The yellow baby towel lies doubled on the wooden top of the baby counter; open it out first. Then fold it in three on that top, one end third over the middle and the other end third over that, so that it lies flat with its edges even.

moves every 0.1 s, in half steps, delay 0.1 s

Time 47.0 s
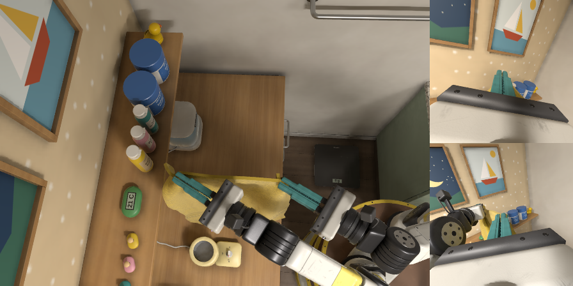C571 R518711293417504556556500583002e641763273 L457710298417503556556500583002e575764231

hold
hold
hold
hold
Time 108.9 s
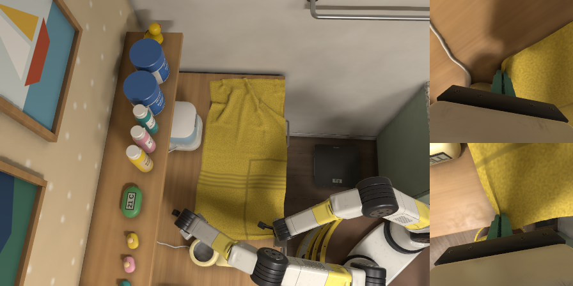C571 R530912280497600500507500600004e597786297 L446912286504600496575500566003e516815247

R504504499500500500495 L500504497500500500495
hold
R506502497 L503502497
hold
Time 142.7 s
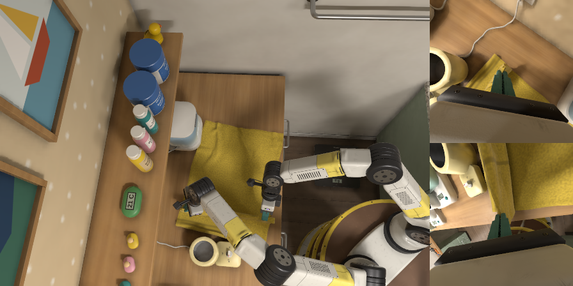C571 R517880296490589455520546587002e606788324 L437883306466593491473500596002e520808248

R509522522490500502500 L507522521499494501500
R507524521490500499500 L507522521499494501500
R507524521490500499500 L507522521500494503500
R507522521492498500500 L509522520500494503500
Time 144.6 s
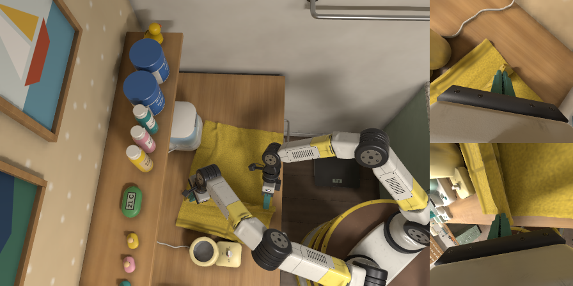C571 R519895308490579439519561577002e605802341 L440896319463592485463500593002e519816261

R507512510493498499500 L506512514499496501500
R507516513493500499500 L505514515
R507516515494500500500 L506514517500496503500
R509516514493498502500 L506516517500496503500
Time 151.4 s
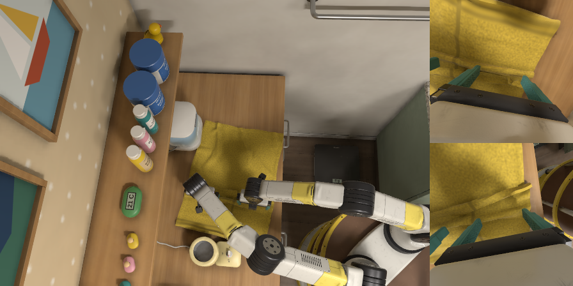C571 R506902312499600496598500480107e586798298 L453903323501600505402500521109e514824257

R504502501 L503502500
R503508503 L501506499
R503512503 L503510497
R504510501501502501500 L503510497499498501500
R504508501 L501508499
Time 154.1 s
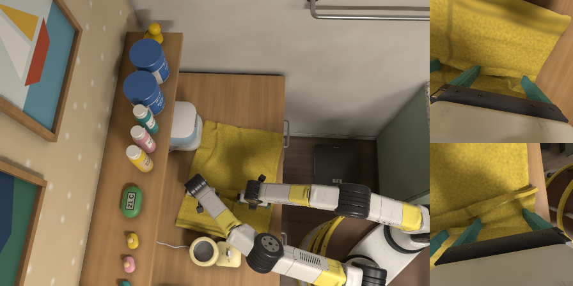C571 R507910315500600500598500480107e584801297 L453910324500600503402500520109e514827259

R504496510 L506498511
R504496507 L506500508
R506498508 L506500508
R504500510 L507500510
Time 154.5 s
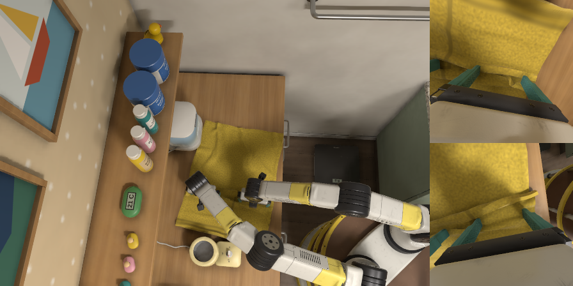C571 R507910317500600500598500480107e584801298 L453910326500600504402500520109e514827261

R504500510 L506500511
R504500507 L506500511
R504500507 L506500508
R506498508 L506498508
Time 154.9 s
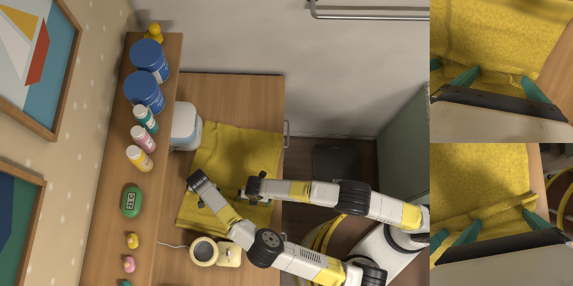C571 R508911319500600500598500480107e584801299 L454911329500600504402500520109e514828263

R506498508 L504498510
R504498510 L506498511
R506500511 L506498511
R506498511 L504498510503500500500
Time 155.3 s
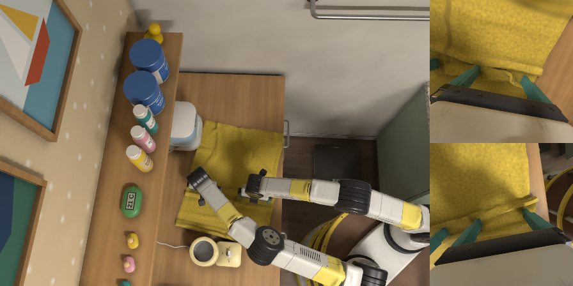C571 R508911321500600500598500480107e584801300 L454911331500600503402500520109e515829265

R504498510 L504498510
R504498510 L504498510
R504498510 L506498511
R504498510 L506498511
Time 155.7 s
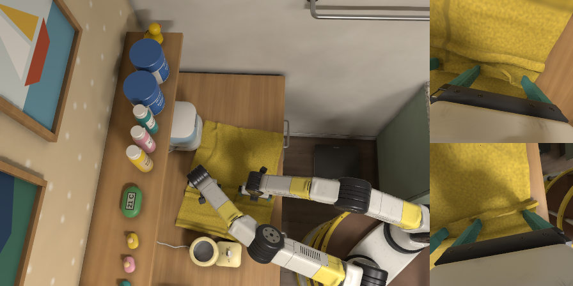C571 R509911323500600500598500480107e585801301 L455911334501600505402500520109e515830267

R504498510 L506498511
R506500511 L507498510
R506500511 L507498510503500500500
R504500510 L506498511
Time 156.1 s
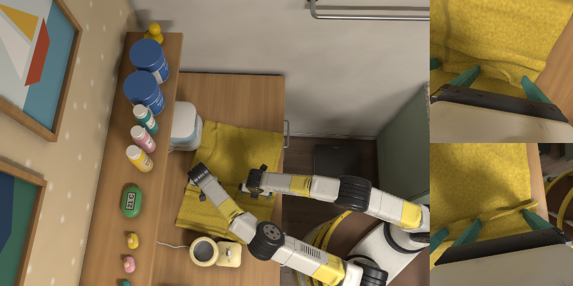C571 R509911326500600500598500480107e585802303 L455911336501600505402500520109e515831269

R504498510 L504498510
R504498510 L506498511
R504496510 L507498510
R504498510 L507498510
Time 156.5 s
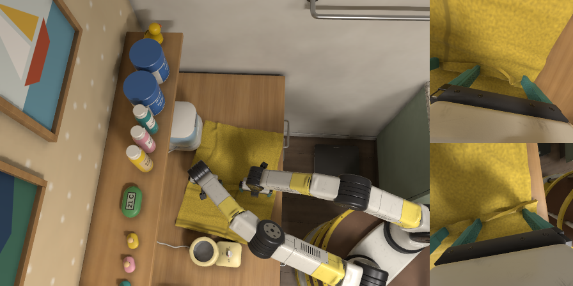C571 R509911328500600500598500480107e585802304 L456911339501600506402500520109e516832271

R506498511 L504498510
R507498510 L504498510
R506498508 L507498510
R506498508 L507498510503500500500
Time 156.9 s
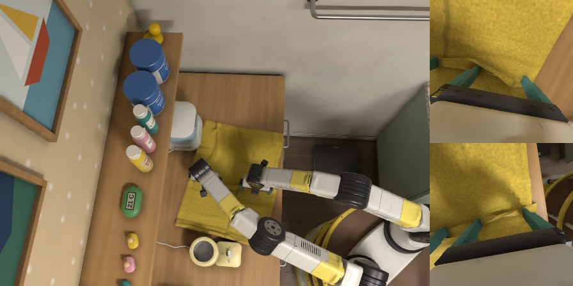C571 R510911330500600500598500480107e585802305 L456911341501600506402500520109e517833273

R504500510 L506498511
R504498510 L506498511
R506498511 L507498513
R507498513 L506498508
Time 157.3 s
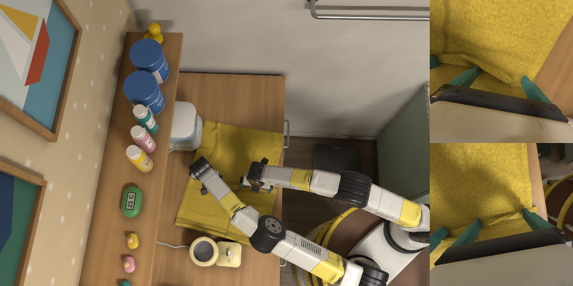C571 R510911333500600500598500480107e585802306 L457911344501600507402500520109e517834275

R507498510 L507496510
R506498508 L507496510
R504500510 L506498508
R506500511 L506498508503500500500
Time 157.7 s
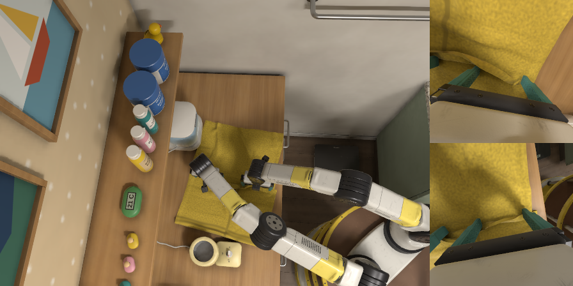C571 R511911335500600500598500480107e586802308 L457911346501600507402500520109e518836278

R504498510 L507498510
R504496510 L506498508
R504498510 L507498510
R504498510 L507498510
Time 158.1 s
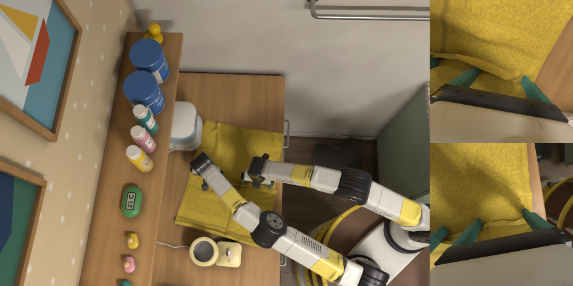C571 R511911337500600500598500480107e586803309 L458911349501600508402499520109e519837279

R506498511 L507498510
R506498511 L507498510
R506498511 L507498510
R504498507 L507498507
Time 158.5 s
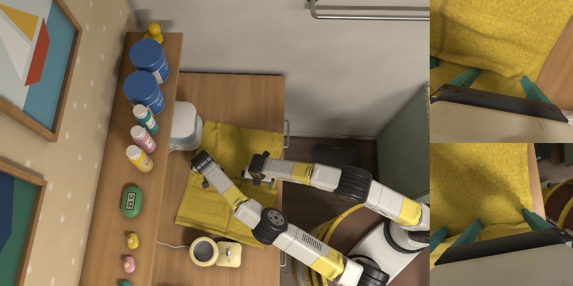C571 R512911340500600500598500480107e586803310 L458911351501600508402500520109e520839283

L506498503501500499500
R503500500
hold
R503498500
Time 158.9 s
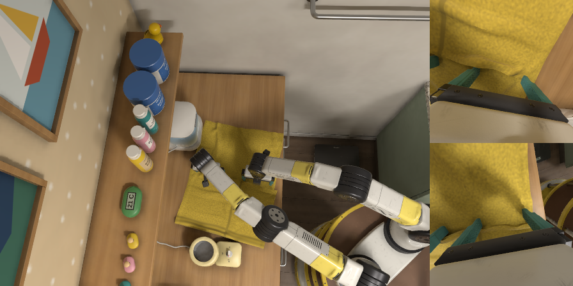C571 R512911341500600500598500480107e586803311 L459911352502600509402500520109e521840284

hold
hold
L507498496
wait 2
L504498499
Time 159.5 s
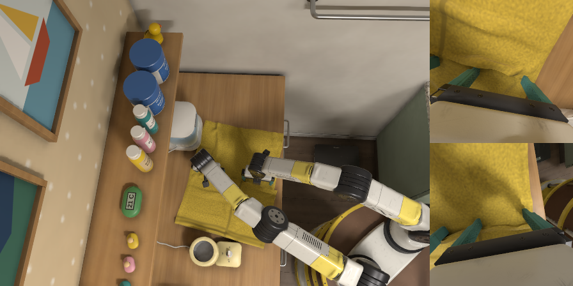C571 R512911341500600500598500480107e586803311 L459911352502600509402500520109e520839283

hold
hold
R504492501 L506492497501502501500
R506484503500498500500 L507484498504504501496
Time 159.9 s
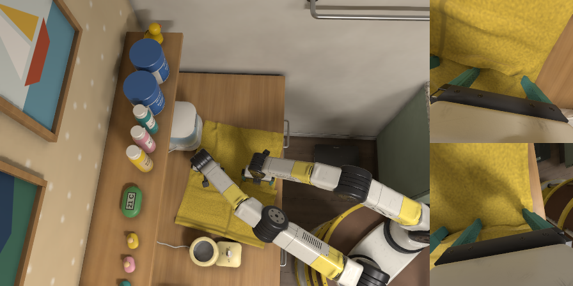C571 R512911341500600500598500480107e586803311 L459911352502600509402500520109e520840284

R509476505501496499500 L508474500506506500500
R510468510503494500493 L509468503508510500490
R513464515503490500500 L509464503510516501495
R517464517504486499488 L510466504511520500496
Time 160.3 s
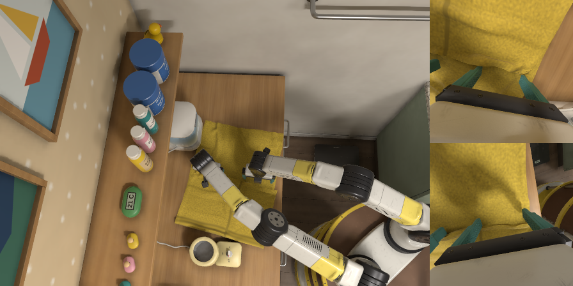C571 R513906342500600501598500482107e588801311 L459906353502599513403499525099e519835280

R520470519507482498500 L513470507511524503500e493494482
R522472521508478500496 L513476504509526505491
R523476519508478500500 L513478507506528508500
R522478521507478501495 L512480511503528511486
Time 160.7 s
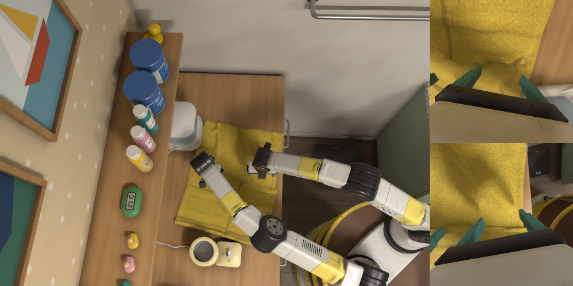C571 R517900347500600506600500496091e592796311 L461900354503598520409494542100e518831274

R522482521506476500500 L510484513502526513500
R522484521507476498496 L512486511500526514496
R522488521508476500500 L510488513499524516500
R520488519507476501496 L510490513498522517496
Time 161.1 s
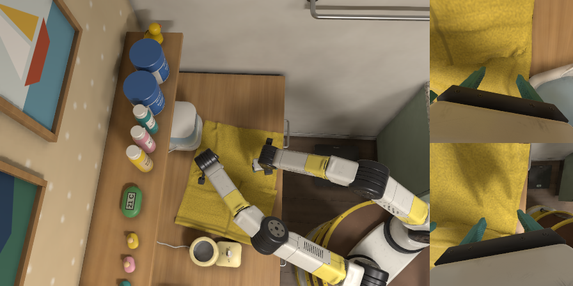C571 R521896351499599511599500514082e596791312 L463897357498598521421486560082e519826273

R520492519506476503500 L510490513496522518500
R519494521506478503495 L509492511495522520496
R517496522506478503500 L506492514492522520500
R517496522506478503496 L503492517492520520496
